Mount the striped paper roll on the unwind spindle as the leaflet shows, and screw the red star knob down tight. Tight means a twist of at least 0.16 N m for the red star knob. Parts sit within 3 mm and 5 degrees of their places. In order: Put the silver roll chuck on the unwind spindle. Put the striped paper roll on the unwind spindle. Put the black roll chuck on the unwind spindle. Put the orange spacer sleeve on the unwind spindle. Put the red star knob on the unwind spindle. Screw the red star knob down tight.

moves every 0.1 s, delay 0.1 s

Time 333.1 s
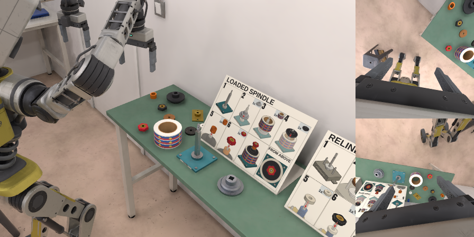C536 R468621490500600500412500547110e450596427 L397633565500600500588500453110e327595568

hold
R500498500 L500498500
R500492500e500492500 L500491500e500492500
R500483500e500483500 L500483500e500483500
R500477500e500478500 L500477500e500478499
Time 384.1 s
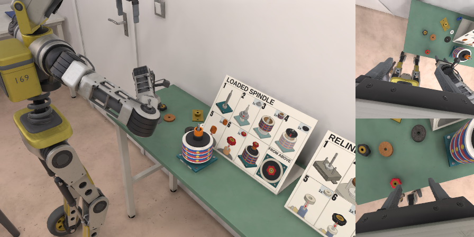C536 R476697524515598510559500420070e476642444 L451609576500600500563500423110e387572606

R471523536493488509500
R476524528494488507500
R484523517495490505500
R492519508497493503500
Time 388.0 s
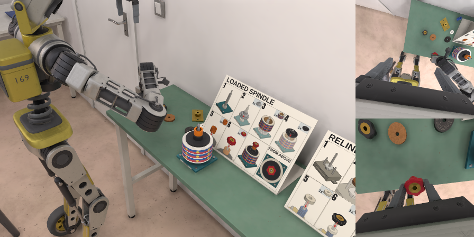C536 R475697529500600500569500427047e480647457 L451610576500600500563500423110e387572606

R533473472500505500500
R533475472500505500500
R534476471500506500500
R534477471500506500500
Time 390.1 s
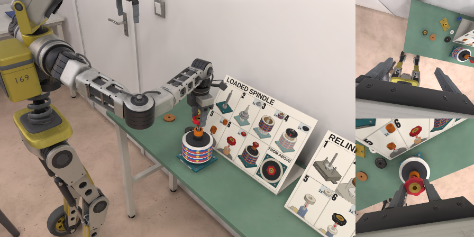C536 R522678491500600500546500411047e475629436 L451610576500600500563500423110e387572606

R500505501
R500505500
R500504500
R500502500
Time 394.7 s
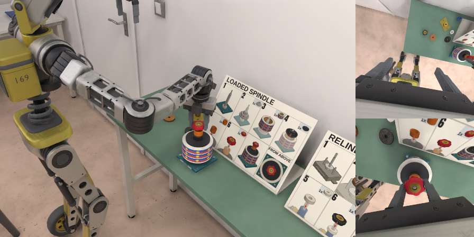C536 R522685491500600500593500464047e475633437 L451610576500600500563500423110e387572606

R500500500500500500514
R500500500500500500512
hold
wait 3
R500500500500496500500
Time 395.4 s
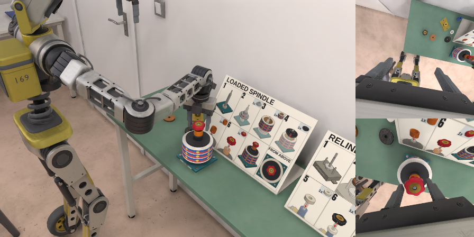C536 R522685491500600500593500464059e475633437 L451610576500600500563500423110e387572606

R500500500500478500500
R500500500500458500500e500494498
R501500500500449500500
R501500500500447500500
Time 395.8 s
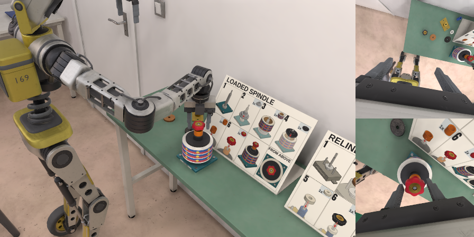C536 R522685491500600500600500505059e475632437 L451610576500600500563500423110e387572606

R500500500500446500500
R499500500500446500500
R499500500500447500500
R500500500500447500500
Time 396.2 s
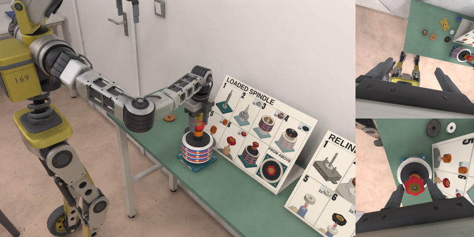C536 R522685491500600500565500576059e475632437 L451610576500600500563500423110e387572606

R500500500500447500500
R500500500500446500500
R500500500500446500500
R500500500500447500500
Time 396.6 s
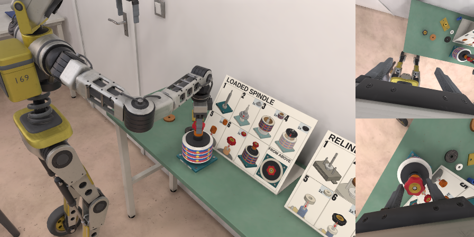C536 R522685491500600500490500600059e475631436 L451610576500600500563500423110e387572606

R500501500500447500500
R500501501500447500500
R500500500500447500500
R500499500499446500500
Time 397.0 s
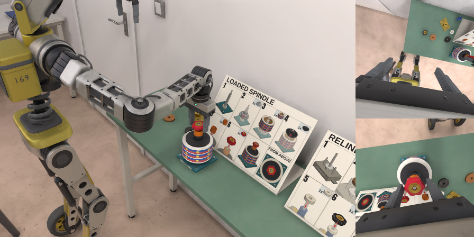C536 R522685491500600501416500554059e475631436 L451610576500600500563500423110e387572606

R501500499499446500500
R501501500500447500500
R500500500500447500500
R500499500500446500500e500496499
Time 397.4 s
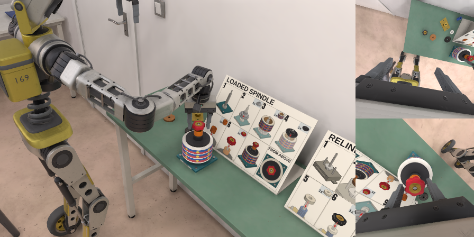C536 R522685491500600500401500487059e475632437 L451610576500600500563500423110e387572606

R500499500500446500500
R500500500500447500500
R500501500500447500500
R500501500500447500500
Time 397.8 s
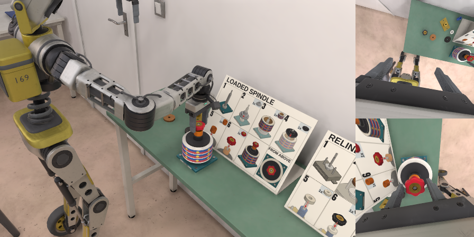C536 R522685491500600500449500414059e475631437 L451610576500600500563500423110e387572606

R500500500500447500500
R500500500500450500500
R500500500500469500500
R500500500500489500500
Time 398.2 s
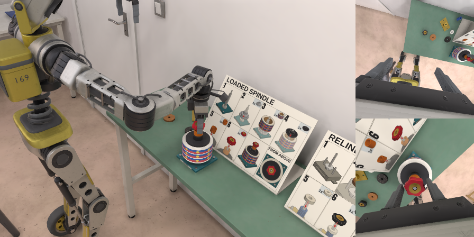C536 R522685491500600500513500401059e475631437 L451610576500600500563500423110e387572606

hold
R500500500500500500460
R500500500500500500460
R500500500500500500460
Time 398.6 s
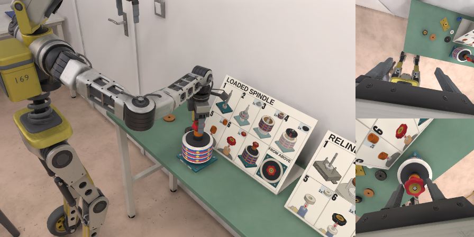C536 R522685491500600500515500401047e475631437 L451610576500600500563500423110e387572606

R500500500500500500490
R500500500500504500490
R500500500500523500490
R500500500500543500500
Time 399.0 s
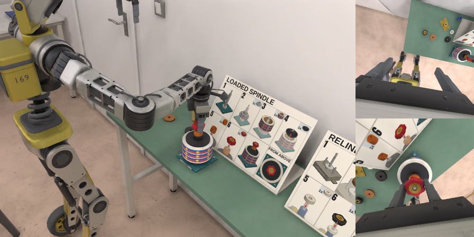C536 R522685491500600500501500400047e475631437 L451610576500600500563500423110e387572606

R500500500500551500500
R500500501500553500500
R500500501500554500500e500499500
R500500501500554500500
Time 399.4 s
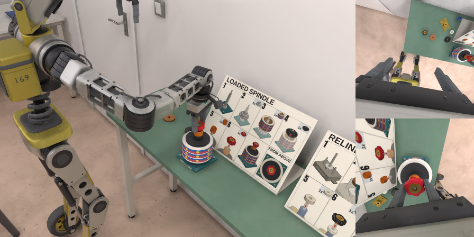C536 R522685491500600500430500429047e475631437 L451609576500600500563500423110e387572606

R500500501500553500500
R500500501500553500500
R500499501500553500500
R500499501500553500500
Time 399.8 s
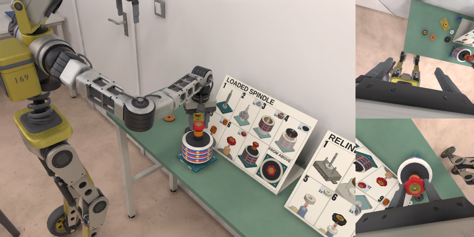C536 R522685491500600500400500501047e475631436 L451610576500600500563500423110e387572606

R500499501500554500500
R500499501500554500500
R500499501500553500500e501497500
R500499501500553500500
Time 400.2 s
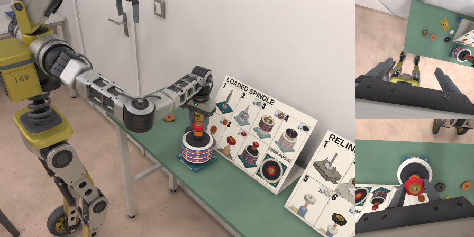C536 R522685491500600500432500573047e475631436 L451610576500600500563500423110e387572606

R501499501500554500500
R501499501500554500500
R501499501500553500500
R501499500500553500500
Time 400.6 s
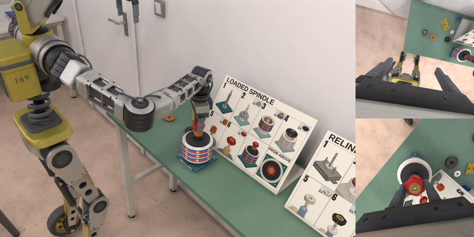C536 R522685491500600500505500600047e475631436 L451609576500600500563500423110e387572606

R501499500500554500500
R501499500500554500500
R501499500500554500500
R501499500500554500500
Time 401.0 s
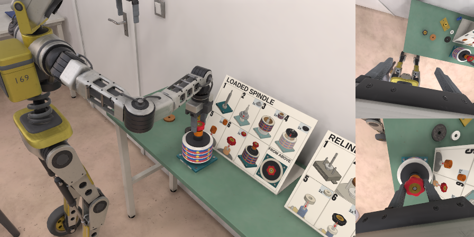C536 R522685491500600500576500565047e475632436 L451610576500600500563500423110e387572606

R501499500500553500500
R501499499500553500500
R501499499500554500500
R500499499500550500500
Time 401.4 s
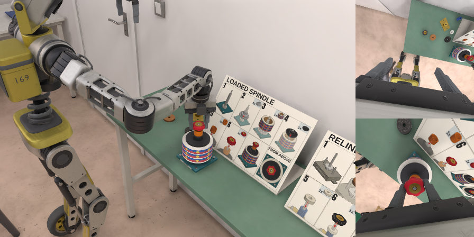C536 R522685491500600500600500491047e475633437 L451610576500600500563500423110e387572606

R500499499500531500500
R500499499500511500500
hold
hold
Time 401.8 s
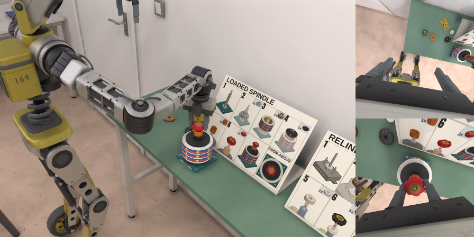C536 R522685491500600500593500464047e475633437 L451610576500600500563500423110e387572606

R500499499500500500514
R500499499500500500512
hold
hold
R500500501500496500500
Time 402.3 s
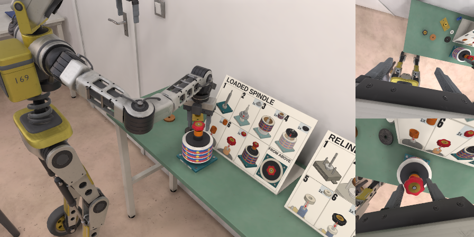C536 R522685491500600500593500463059e474633436 L451610576500600500563500423110e387572606

R500500500500478500500e501496500
R500501500500458500500
R500500500500448500500
R500500500500447500500
